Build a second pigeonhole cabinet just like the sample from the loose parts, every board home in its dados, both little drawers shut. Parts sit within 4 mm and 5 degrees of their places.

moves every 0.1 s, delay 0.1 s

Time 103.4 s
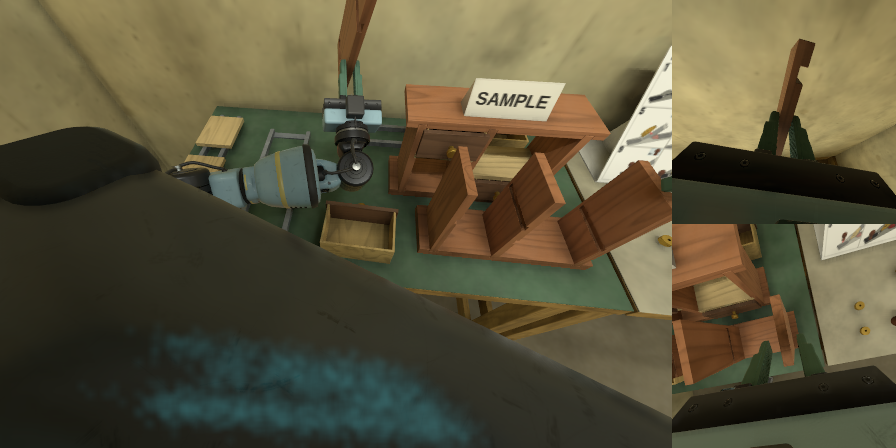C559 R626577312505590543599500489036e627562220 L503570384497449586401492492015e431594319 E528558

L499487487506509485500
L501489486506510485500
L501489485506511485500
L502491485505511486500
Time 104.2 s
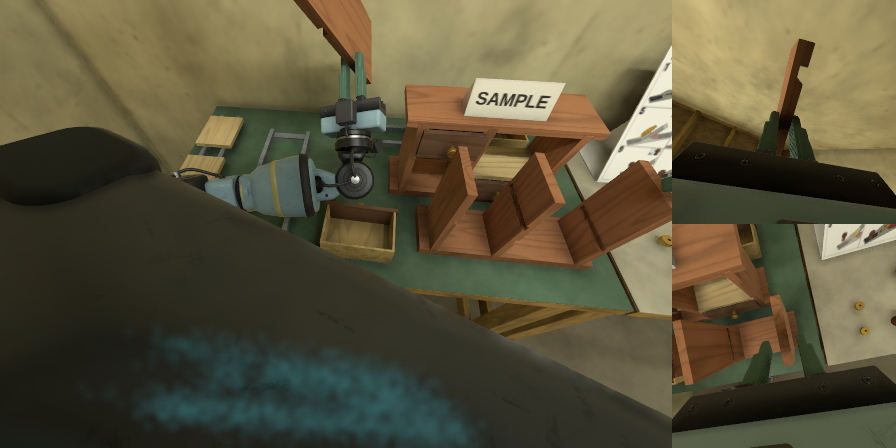C559 R626577312505590543599500489036e627563220 L504561371499438579410535527015e429596317 E528558

L505494487499515490500
L506495487498515491500
L507497487497516492500
L508496487496516492500
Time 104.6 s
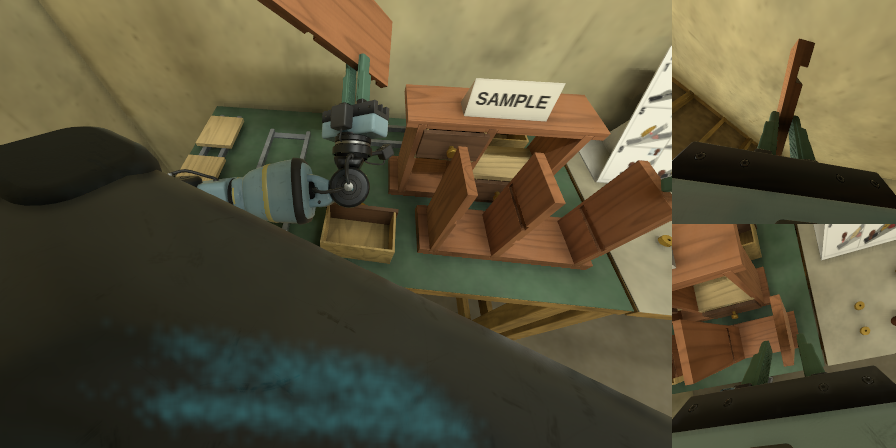C559 R626577312505590543599500489036e627563220 L507559365508441580426550544015e426596317 E528558

L508496487495515492500
L510496486494515493500
L511496486494515493500e497498500
L513495485493514492500e500499501
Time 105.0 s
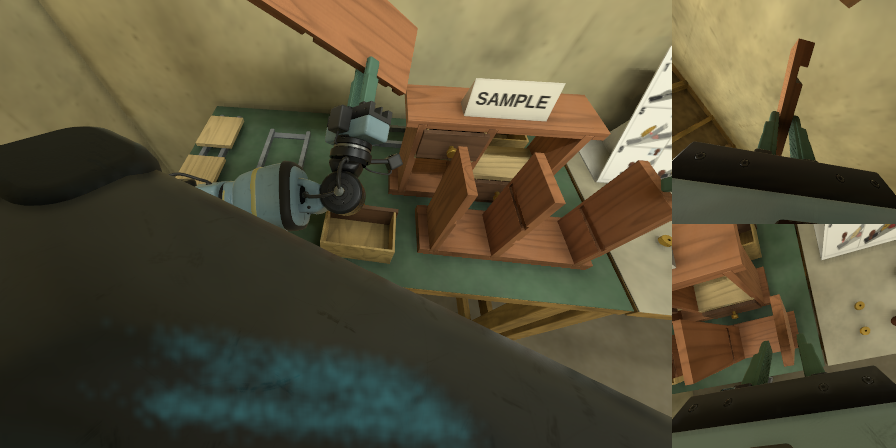C559 R626577312505590543599500489036e627563220 L511558360520447582444563554015e424597315 E528558

L515495484491514492500e504501500
L516496483490513493500e507504499
L518495481490513493500e511505498
L520496480490512492500e516506497
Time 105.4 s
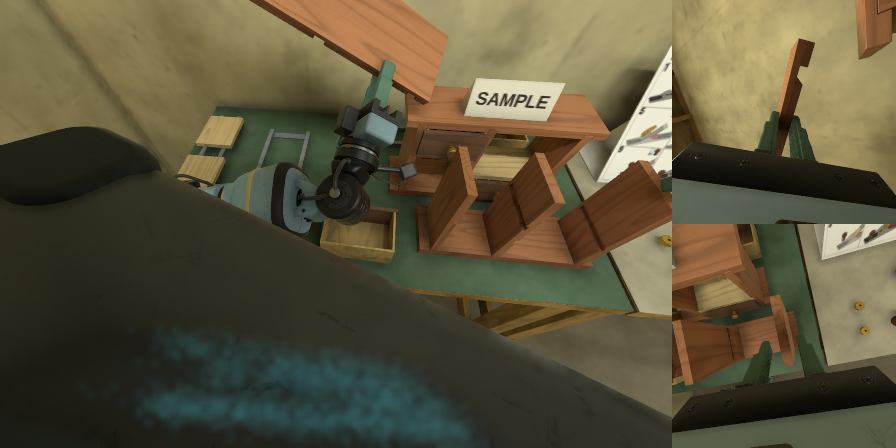C559 R626577312505590543599500489036e627562220 L517557353531457585465577553015e425597315 E528558

L521496479489511492500e520506496
L523497478488510493500e525507495
L525496476487509493500e530508494
L527496474486508493500e536508492
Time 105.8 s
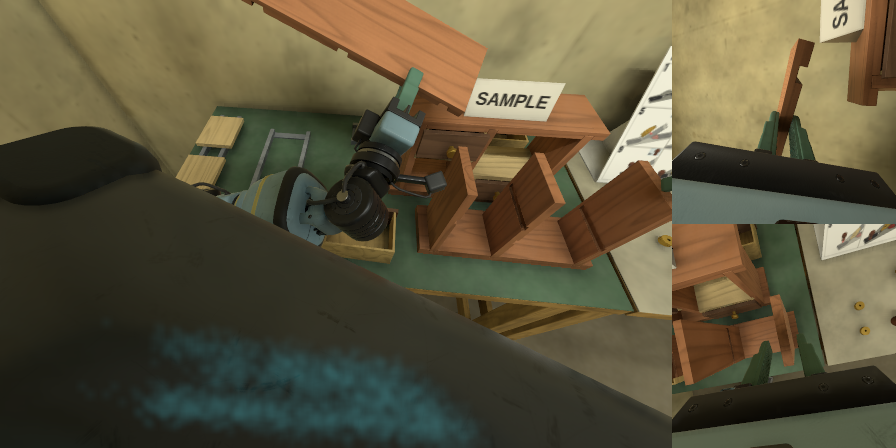C559 R626577312505590543599500489036e627562220 L527556343540469586484590540015e434600313 E528558

L527497475486507493500e538507489
L528497474486507493500e542507486
L528498474486506494500e543505484
L523498478489504496500e536502485
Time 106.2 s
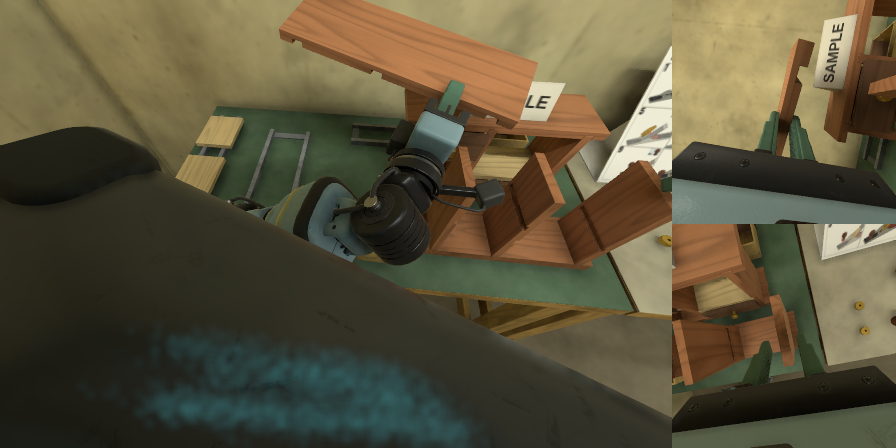C559 R626577312505590542599500489036e627562220 L539555332546485587498598518015e451604308 E528558

L516497484492502497500e526499488
L508499492e513499494
L503500497500501500500e503499499
L500500500e499499501
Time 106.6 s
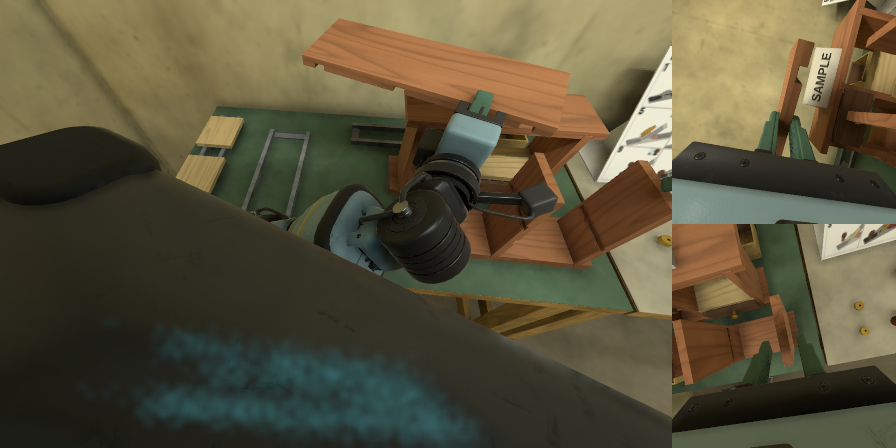C559 R626577312505590543599500489036e627562220 L545554327548493588503600506015e463605303 E528558

Le500499501
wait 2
L500499500501500500500
B500499501
B499496502
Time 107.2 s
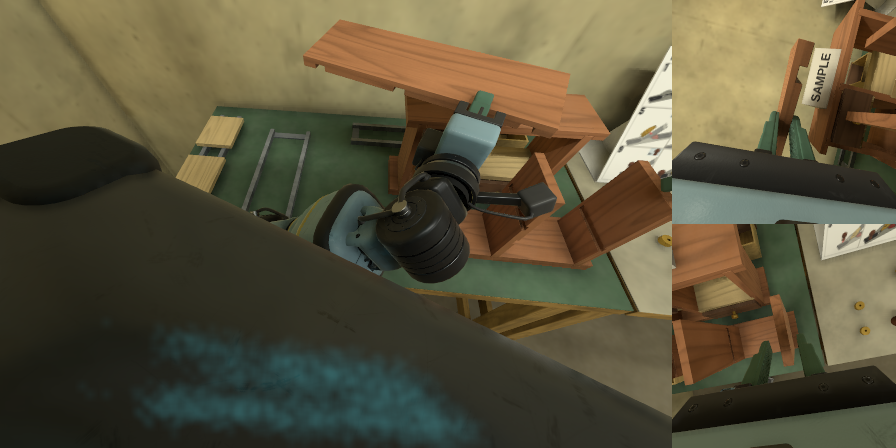C559 R626577312505590543599500489036e627563220 L545555327548493587503600506015e463605303 E528558

B499493503
B499490504
B499487506
B498484507
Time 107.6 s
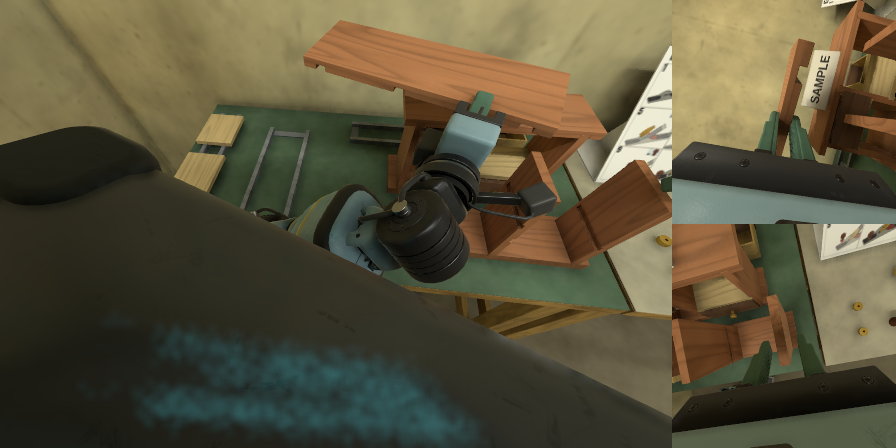C559 R626577312505590543599500489036e626563220 L545555327548493587503600506015e463605303 E528558

B498482508
B497480509
L500499499 B497477511
B497475512
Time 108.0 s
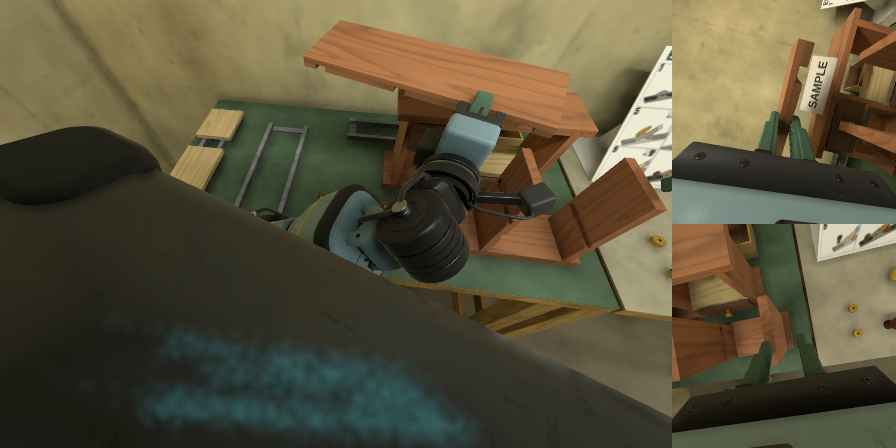C559 R626577312505590543599500489036e626563220 L545555327548493587503600506015e462605304 E528558

B497473513
B497471513
B496469514
B496467515
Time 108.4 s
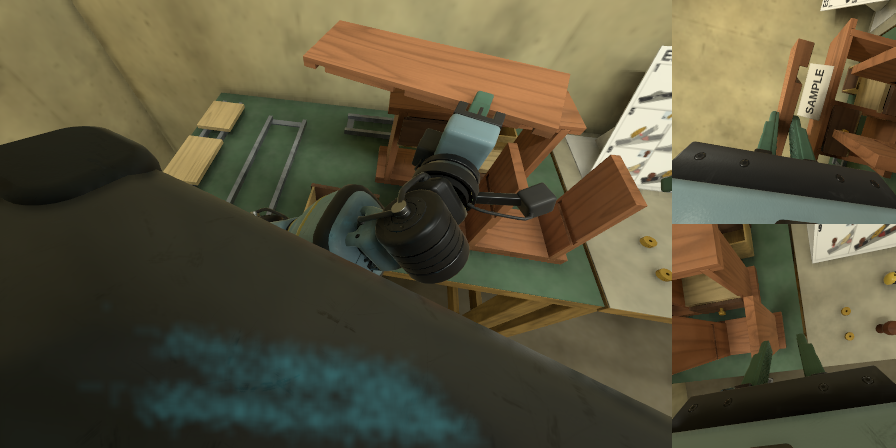C559 R626577312505590543599500489036e626563220 L545555327548493587503600506015e462605304 E528558

B496465517
B496463517
B496463517
B496462517
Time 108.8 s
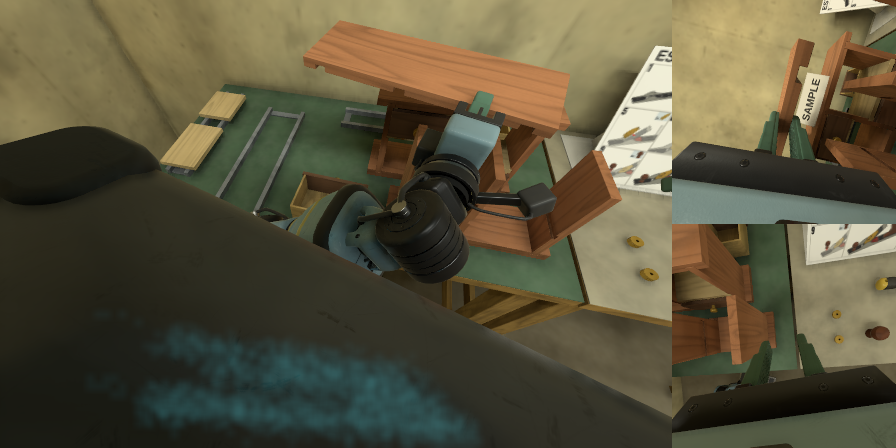C559 R626577312505590543599500489036e625563220 L545555327548493587503600506015e462605304 E528558

B495461518
B495461519
B495460519
B496460518
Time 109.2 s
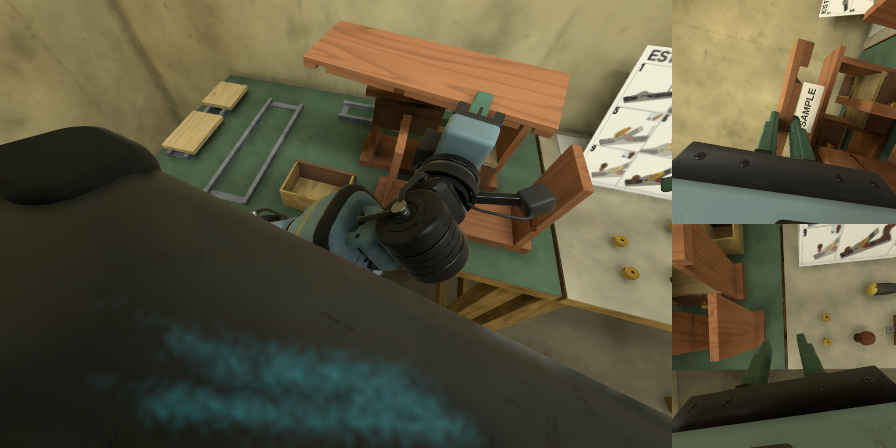C559 R626577312505590543599500489036e625563221 L545555327548493587503600506015e462605304 E528558

B496460518
B496461518
B495460519
B495461518
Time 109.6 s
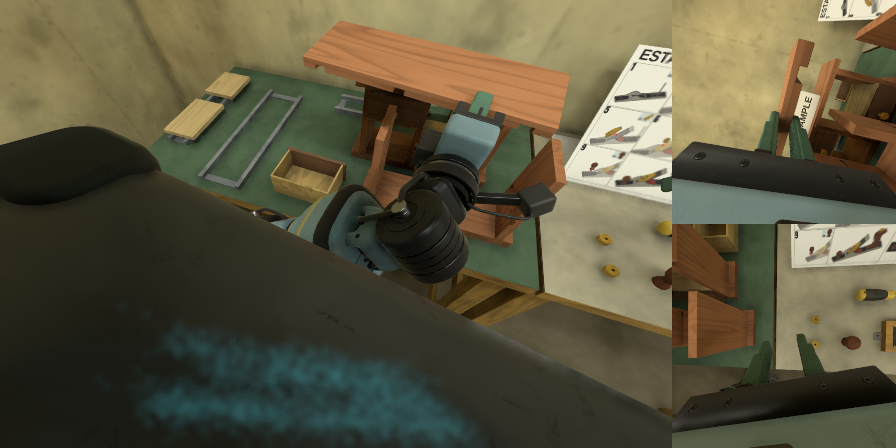C559 R626577312505590543599500489036e625563220 L545555327548493587503600506015e462605304 E528558

B496463517
B496464517
B496464517
B496466516
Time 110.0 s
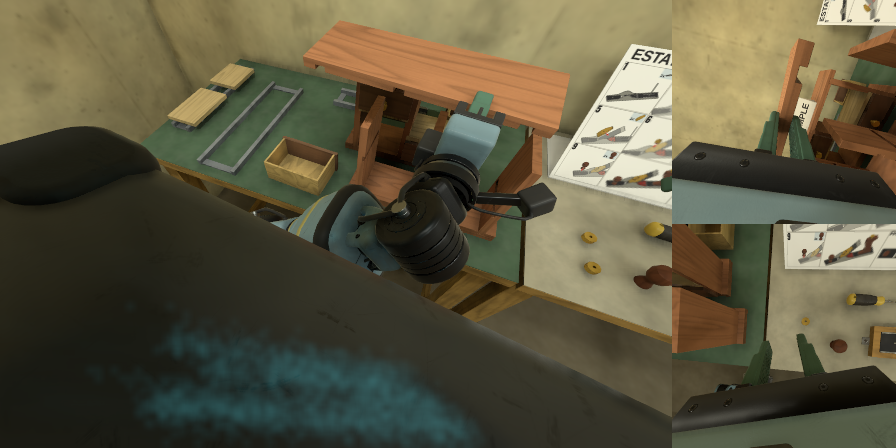C559 R626577312505590543599500489036e625563220 L545555327548493587503600506015e462605304 E528558

B496468514
B496470513
B497472513
B497474513
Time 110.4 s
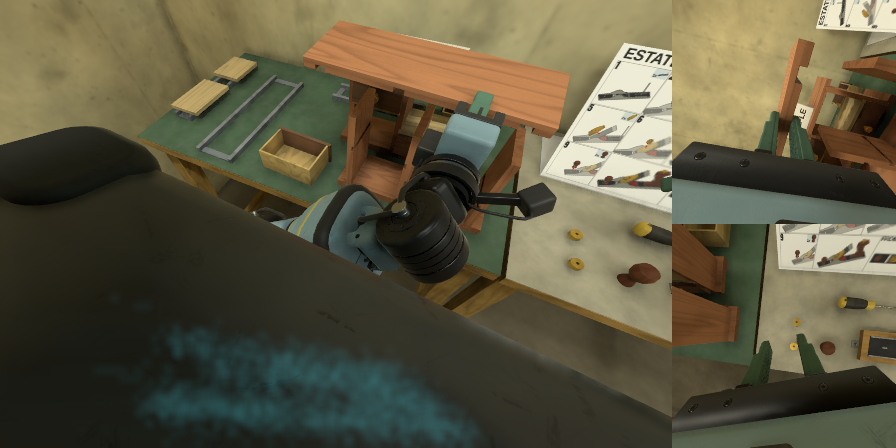C559 R626577312505590543599500489036e626563220 L545555327548493587503600506015e462605304 E528558

B497476511
B497478510
B498481509
B498483508
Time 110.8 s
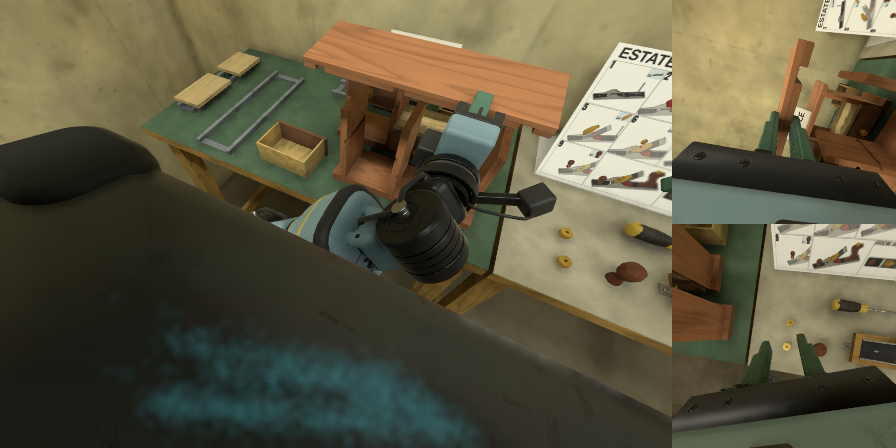C559 R626577312505590543599500489036e626563220 L545555327548493587503600506015e462605304 E528558

B498486506
B499489505
B499492504
B499495503
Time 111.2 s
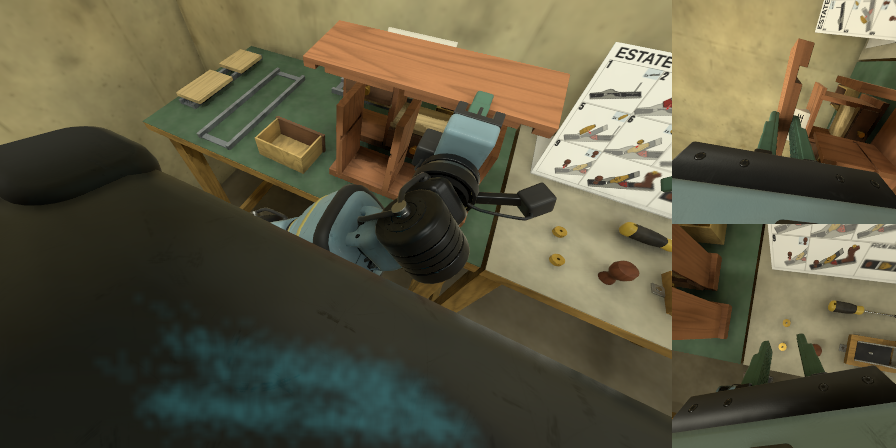C559 R626577312505590543599500489036e626563220 L545555327548493587503600506015e462605303 E528558

B500497501
hold
hold
hold
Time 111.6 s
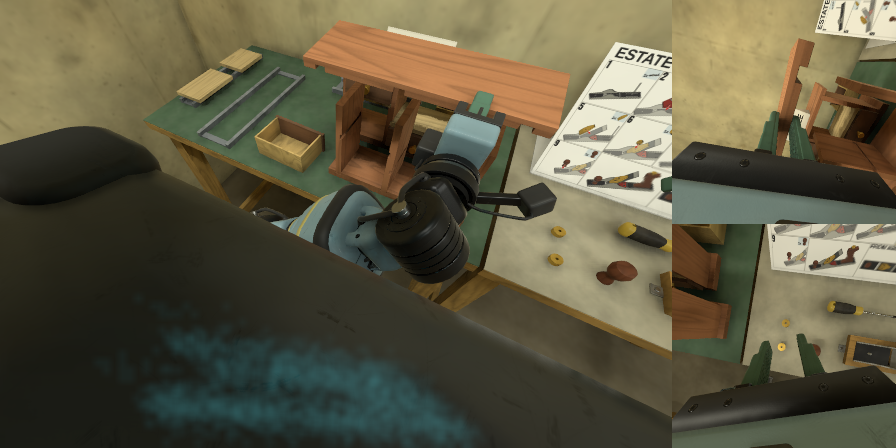C559 R626577312505590543599500489036e627563220 L545555327548493587503600506015e463605303 E528558

hold
hold
hold
L499511501
L498525502
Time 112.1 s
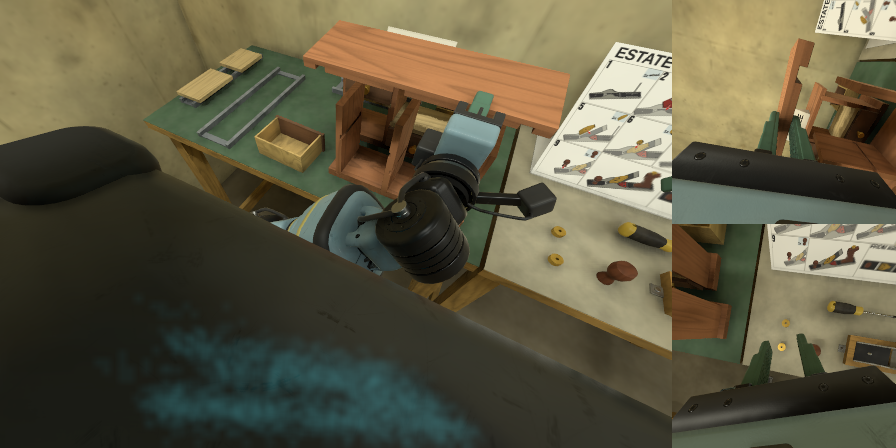C559 R626577312505590543599500489036e627563220 L545555327548493587503600506015e463605303 E528558

L498538502e475513493
L498543501e473512493
L499539500e477510493
L499527500501501501500e485507495
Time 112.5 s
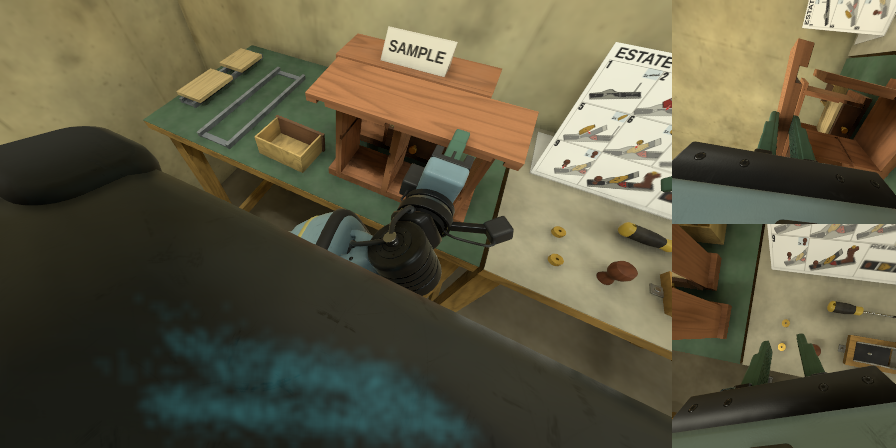C559 R626577312505590543599500489036e627563220 L544572327548493587503600506015e454611299 E528558

L500514500e492503498
Le497500499
hold
hold
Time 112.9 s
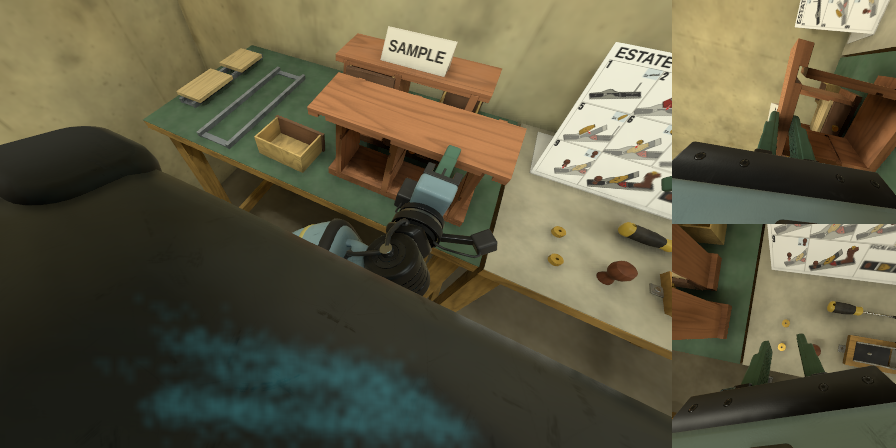C559 R626577312505590543599500489036e627563220 L544577327549494587503600506015e449613298 E528558

hold
hold
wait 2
L494505491502499500500
L490511484e491507492
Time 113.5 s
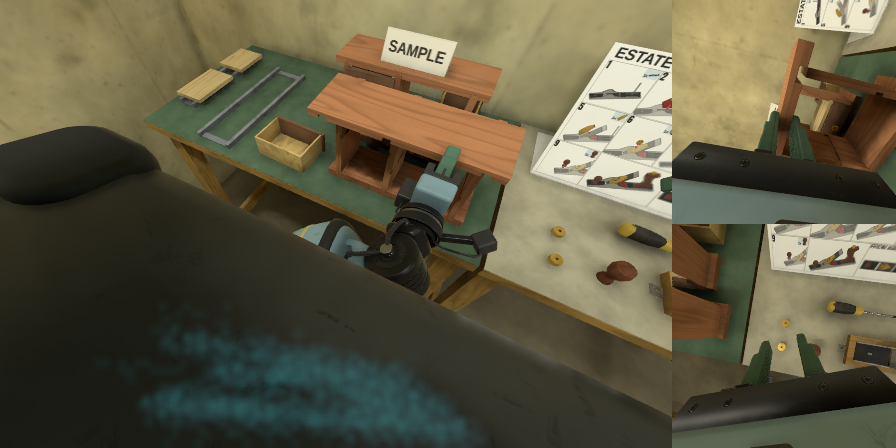C559 R626577312505590543599500489036e627563220 L544577327549494587503600506015e449613298 E528558

L493511488e492505495
L498505497e496501499
L502503502e499499501
L503502505e501498502
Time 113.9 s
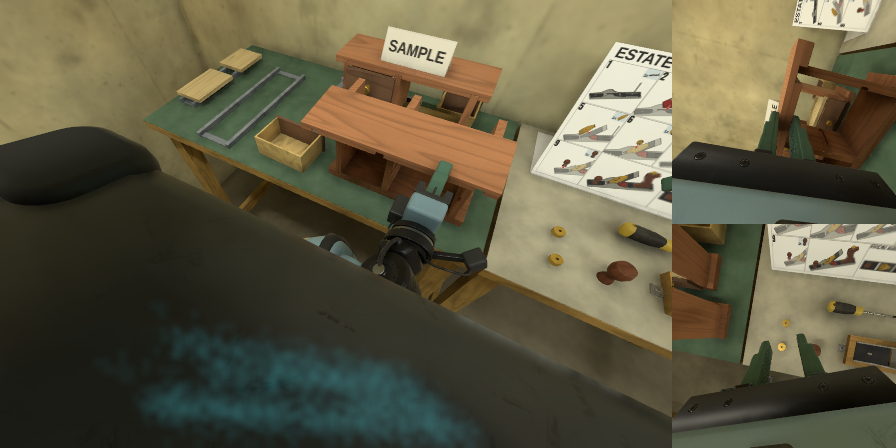C559 R626577312505590543599500489036e627563220 L541581323548493587503600506015e447615295 E528558

L505500508e502497504
L506500510e504496505
L507500511e505496505
L507500511e505497505
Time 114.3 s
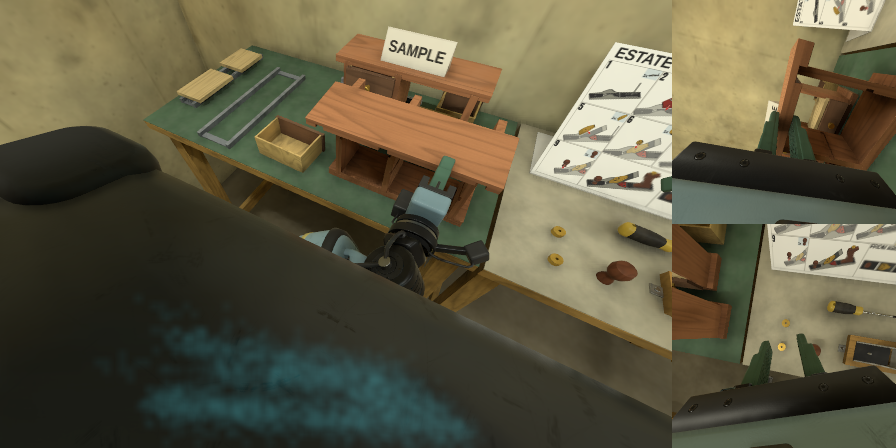C559 R626577312505590543599500489036e627563220 L543581327548492587503600507015e447614296 E528558

L508499511e505496505
L508499511e505496505
L507498512e505496505
L506498511e504496505
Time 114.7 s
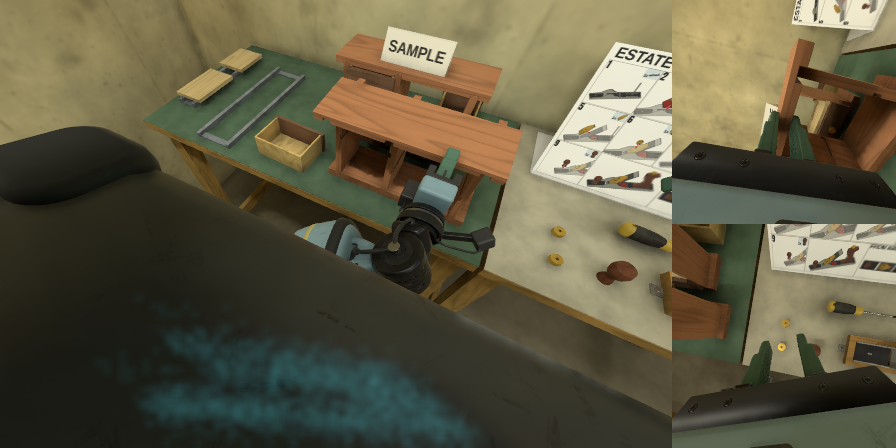C559 R626577312505590543599500489036e627563220 L546582331548493587503600506015e449612298 E528558

L507497510e505495505
L507497510e505495505
L506499511e504496505
L505499511e503496505
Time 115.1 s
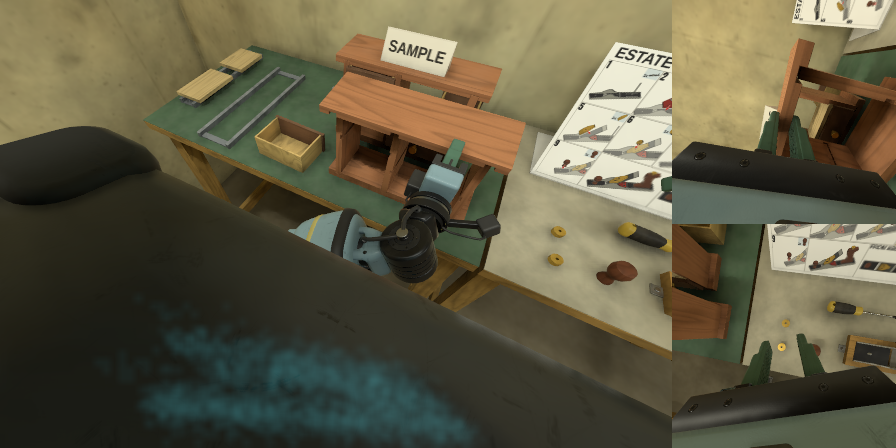C559 R626577312505590543599500489036e627562220 L549581336548493587503600506015e451611300 E528558

L504498510e502496505
L503498509e502496504
L502500505e501498503
hold
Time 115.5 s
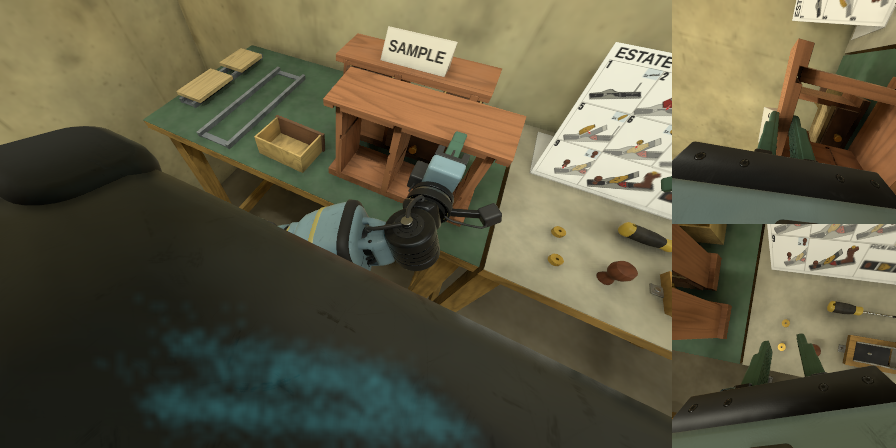C559 R626577312505590543599500489036e627563220 L551581341548493587503600506015e452609302 E528558

hold
L500498500
hold
hold
hold
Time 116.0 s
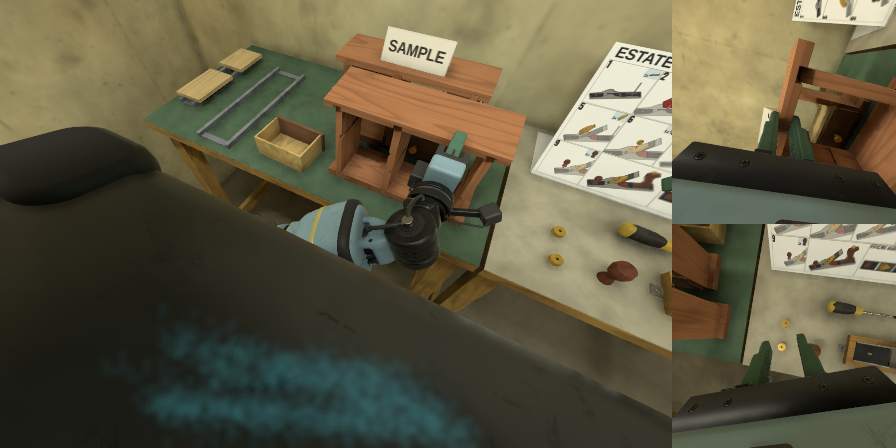C559 R626577312505590543599500489036e627562220 L551581341548493587503600506015e453609302 E528558

L502499504501500501500
L504499507500500502500
L504500507499500502500
L503501505499499502500
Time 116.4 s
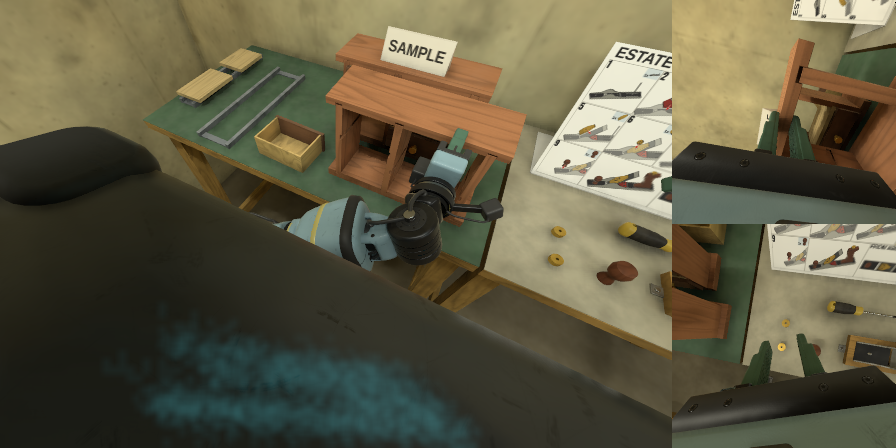C559 R626577312505590543599500489036e627563220 L552581343549495587502600505015e453608302 E528558

L502501502499500502500
L500500500499501502500
L499500498
L499500498500500501500
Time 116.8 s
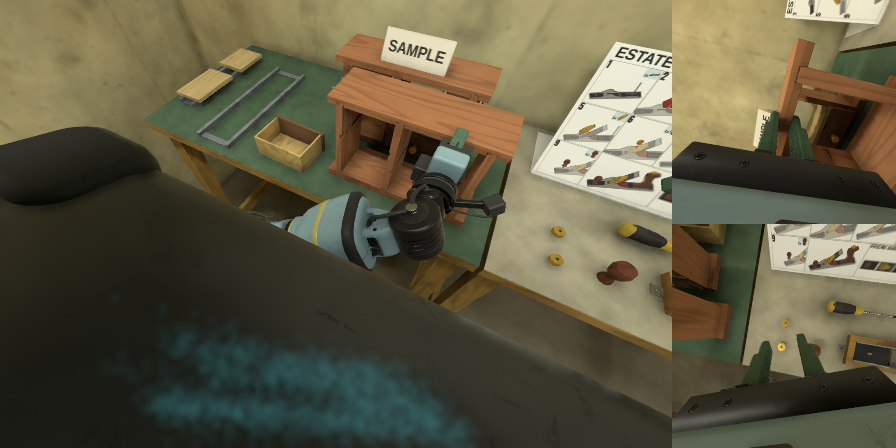C559 R626577312505590543599500489036e627563220 L553582344549499587500600501015e454608303 E528558

L499500497
L499499497
hold
hold
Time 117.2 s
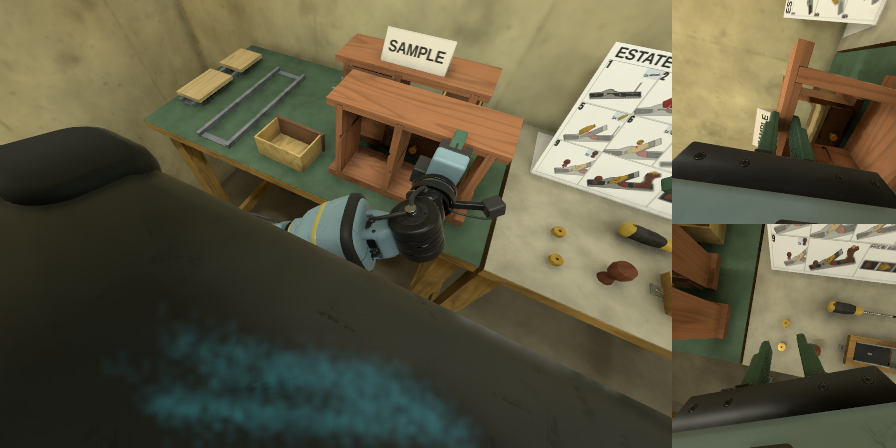C559 R626577312505590543599500489036e627563220 L552582343549500587500600500015e454608302 E528558

hold
hold
hold
L500500500500500500518
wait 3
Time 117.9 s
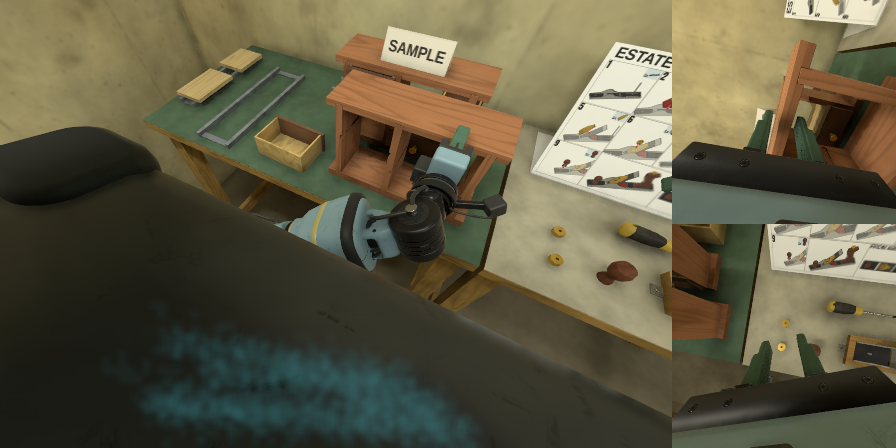C559 R626577312505590543599500489036e627563220 L552582343548500587500600500033e455608302 E528558

L496501494e497500500
L491500485e494503497
L488500479e493506493
L487501477e493507492
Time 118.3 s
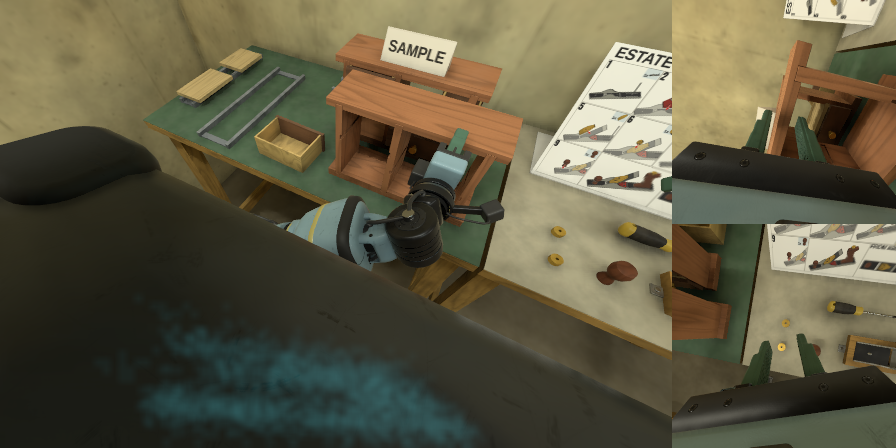C559 R626577312505590543599500489036e627563220 L551582340549500587500600500033e453609302 E528558

L491500483
L496500493
hold
hold
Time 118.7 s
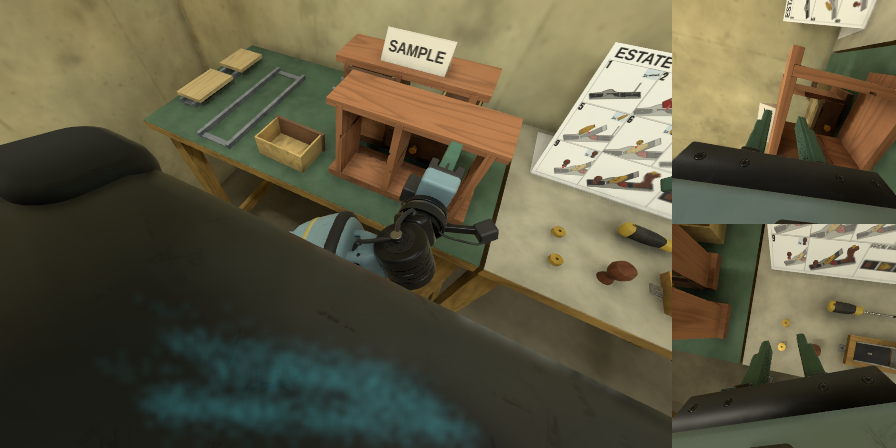C559 R626577312505590543599500489036e627563220 L547582333549500587499600500033e451611299 E528558

hold
R501495487500500499500 L490504506498500501500
R502491473501501498500 L479510513495500502500
R503486459502502497500 L468515519492501504500e465497509
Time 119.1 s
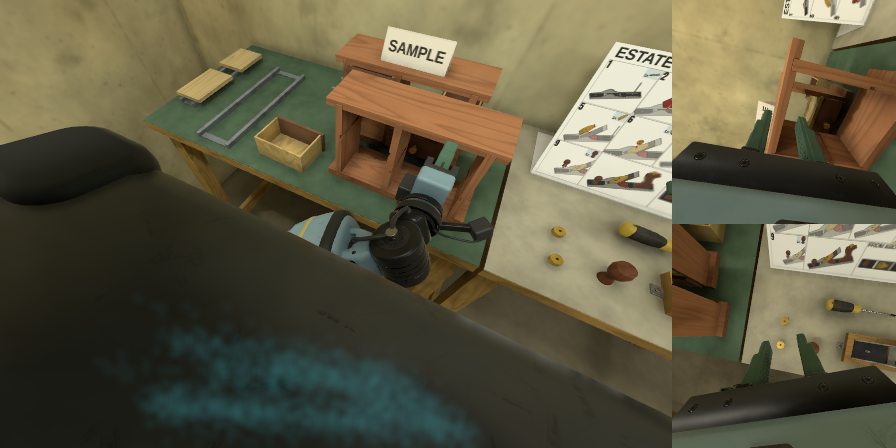C559 R626576308506590543599499489036e627562218 L544584335548503587498600498033e449611299 E528558

R502484451501501497500 L462518523490501505500e457493512
R503482448501501497500 L458518526490501505500e453490511
R503483448501502497500 L458519526489501505500e452488509
R504483447501502497500 L457519525489501505500e450484509
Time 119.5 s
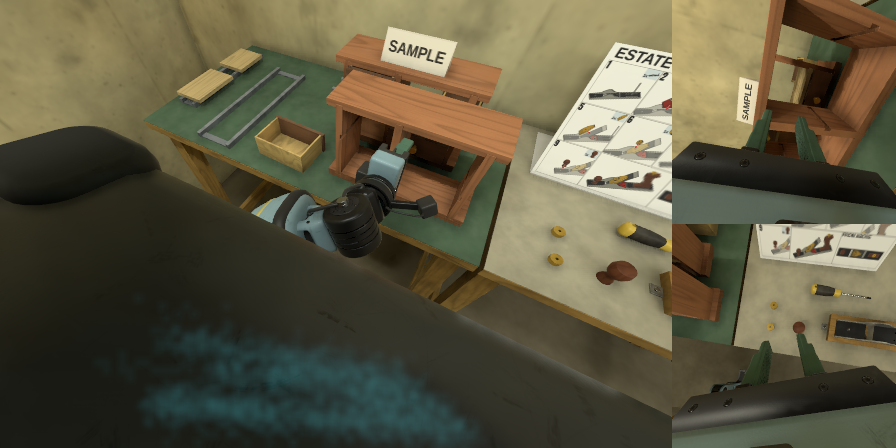C559 R627569288511589545599494487036e632559200 L527592345549519585491598483033e432609303 E528558

R503483449501501497500 L457517524490502505500e450480508
R503486457501501498500 L455517523490502505500e449475506
R502490470501501499500 L454516522490502505500e450471504
R501495485 L453514522490502506500e450465502
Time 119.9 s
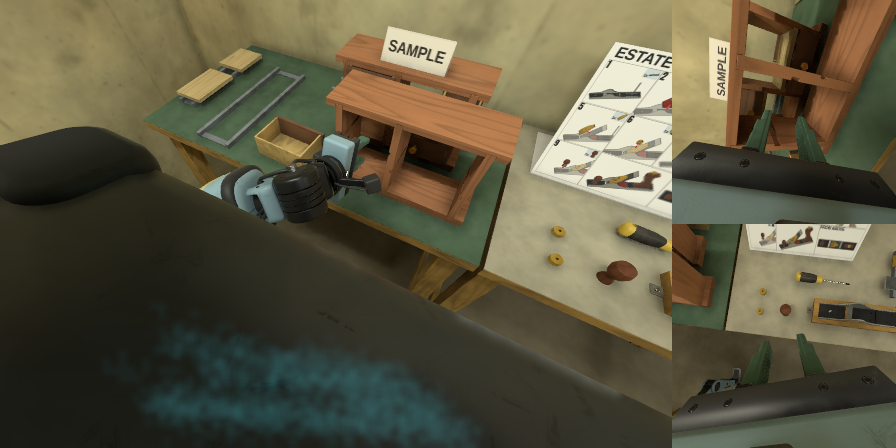C559 R629562268516587547598490484036e631550176 L508599355549535580484594469033e410600307 E528558

R500499496 L453514521490502506500e452461500
L452511519490502506500e454456498
L450511516490502506500e456452495
L449508514490502506500e460447493
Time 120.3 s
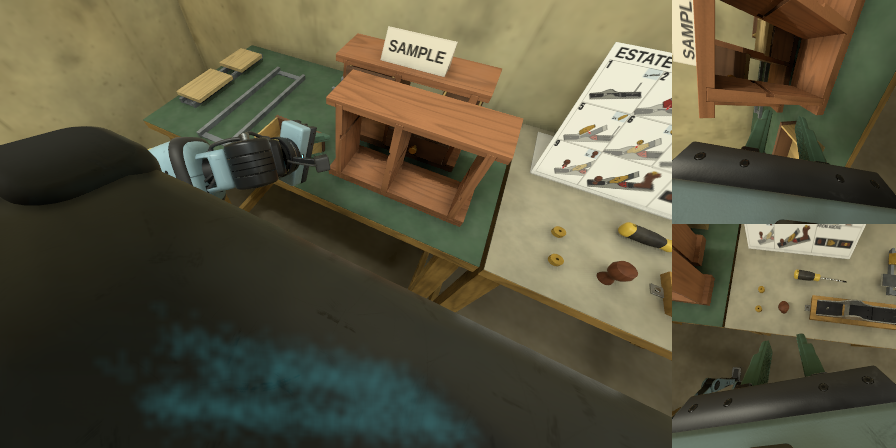C559 R629562265516587547598491484036e630546170 L487604363548551571474586456033e389584306 E528558

L450507511491502505500e465445491
L449505510492502505500
L448504508492502505500
R500499500500500499500 L448501507493501504500
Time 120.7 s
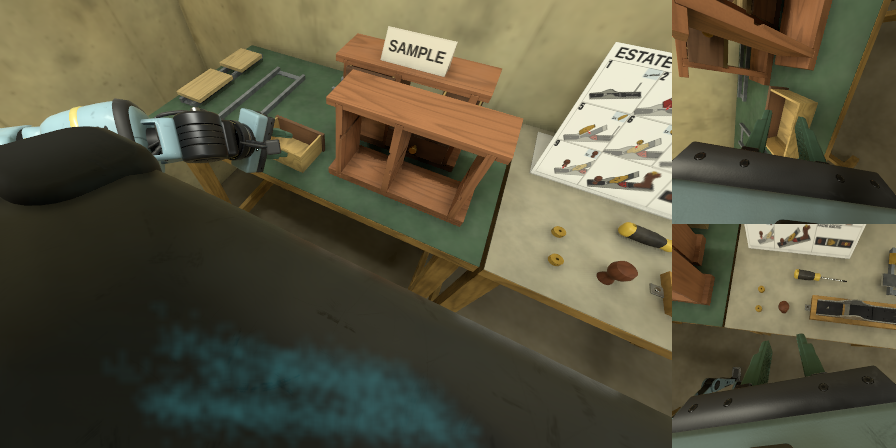C559 R629562266516587547598491484036e630546170 L465607368546563563467577446033e373560302 E528558

L448501506495500504500
L448502506497500503500
L450502506498500502500
L460502504498500501500
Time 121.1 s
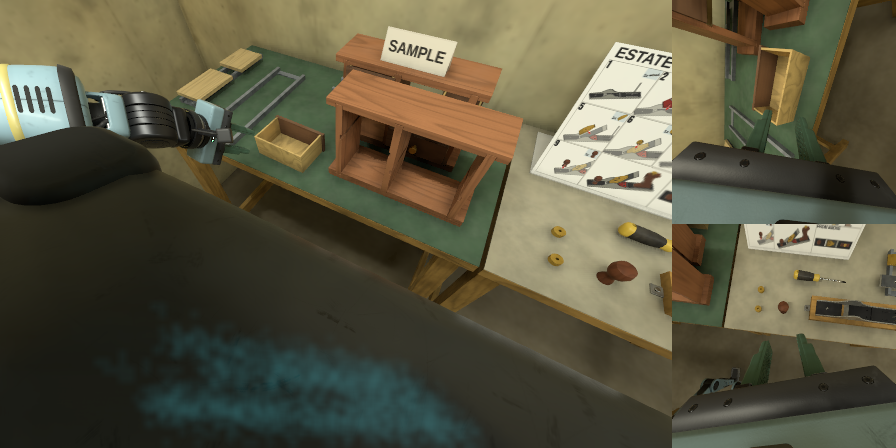C559 R629561266516587547598490484036e630546171 L442608370543569558463572441033e367535296 E528558

L471502502
L486502501
L496501500
hold
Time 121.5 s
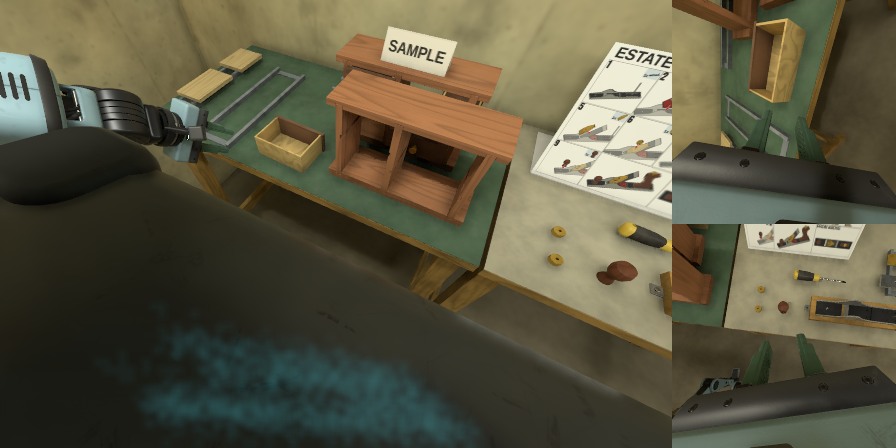C559 R629561266516587547598490484036e630546171 L432608371542570557463571440033e367525293 E528558

L500500500
hold
B502502500
B506506500
B510511500
B513515500
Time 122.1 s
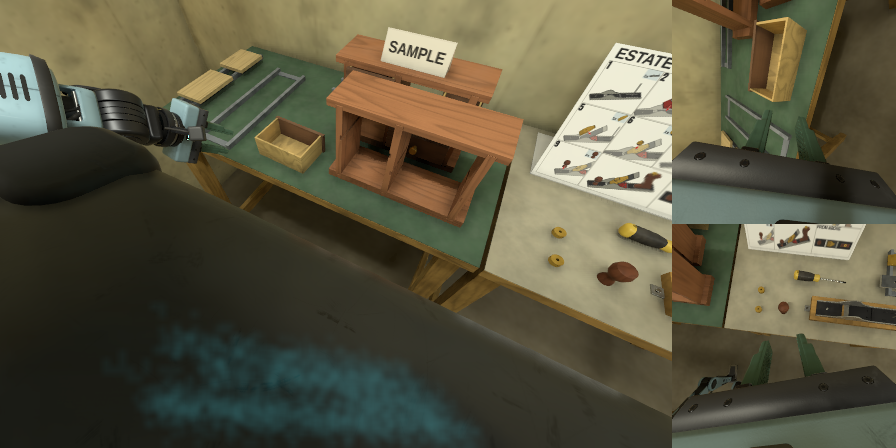C559 R629561266516587547598490484036e630546171 L432608371542570557462571440033e367525294 E528558

B517519500
R500500500 B521523500
B524526500
B527528500
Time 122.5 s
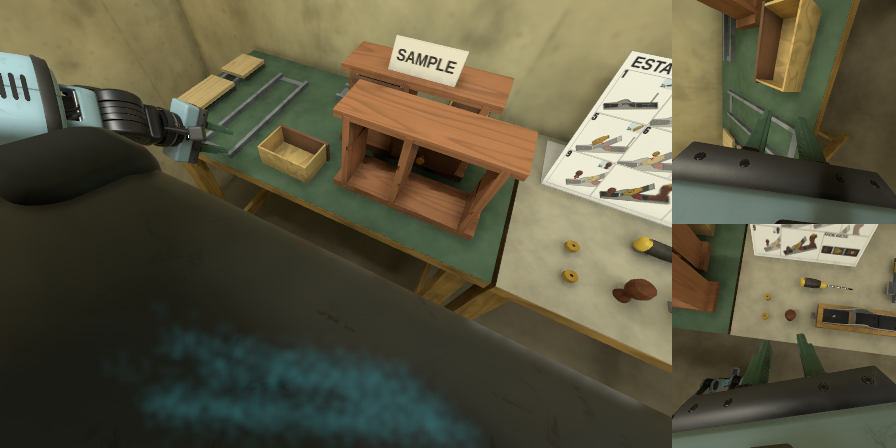C559 R629561266516587547598490484036e630546171 L432608371542570557462571440033e367525293 E528558

B529531500
B531534500
B533536500
B534537500
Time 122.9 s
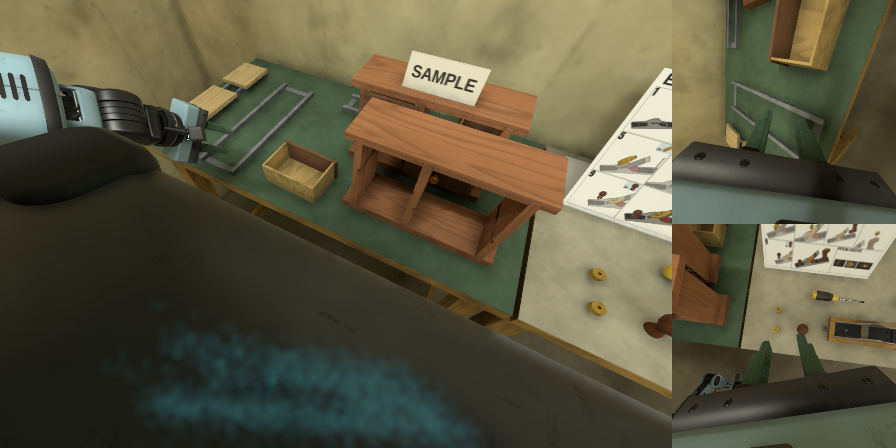C559 R629562266516587547598490484036e630546171 L432608371542570557462571440033e367525293 E528558

B535538500
B535538500
B535538500
B534537500
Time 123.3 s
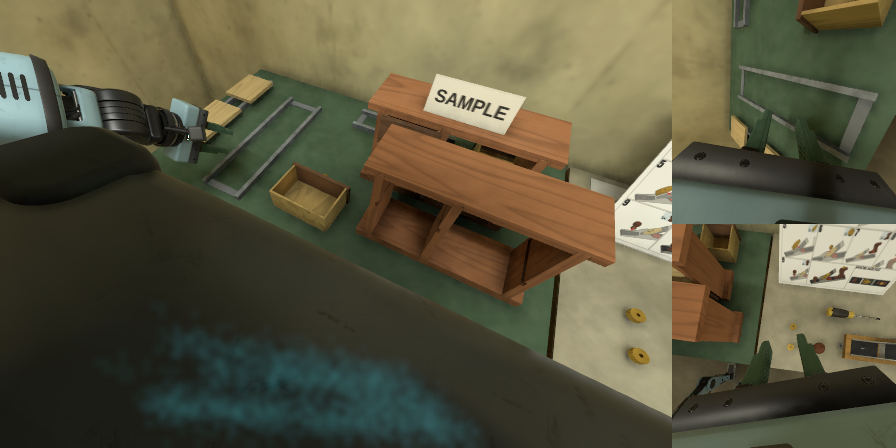C559 R629562265516587547598490484036e630546170 L432608371542570557462571440033e367525293 E528558

B534536500
B532535500
B530533500
B527530500
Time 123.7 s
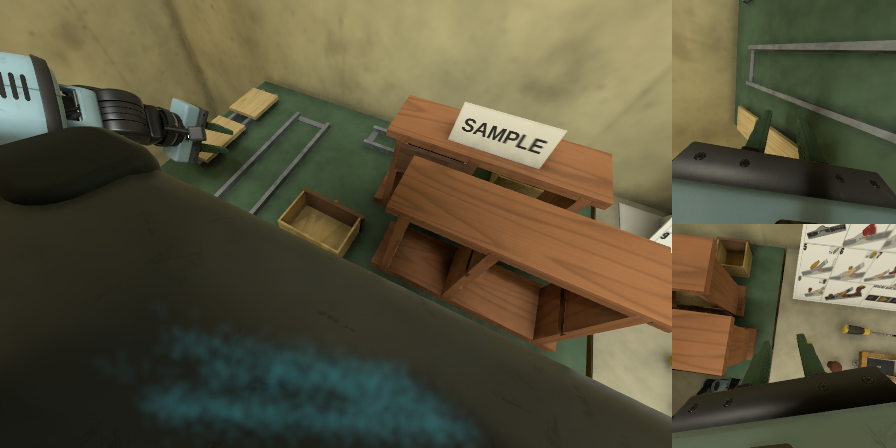C559 R629562265516587547598490484036e630546170 L432608371542571557462571440033e367525293 E528558

B525526500
B522523501
B518520501
B515517500
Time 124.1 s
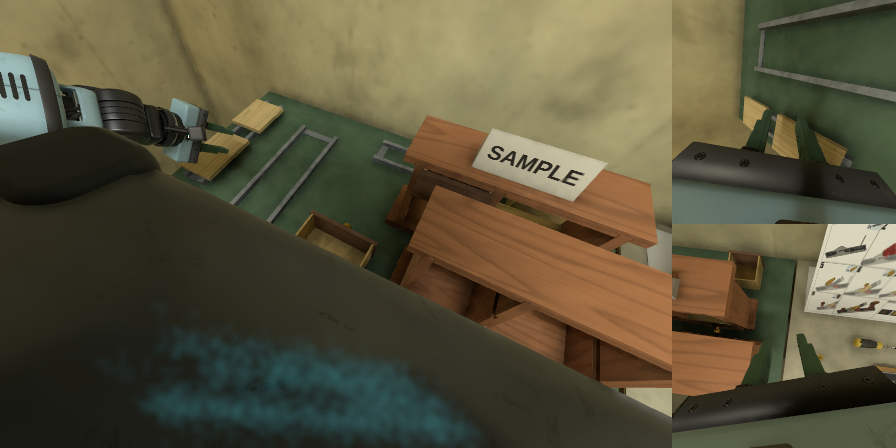C559 R629561265517587546598490484036e630546170 L432608371542571557462571440033e367525293 E528558

B511512499
B507508500
B503503500
hold
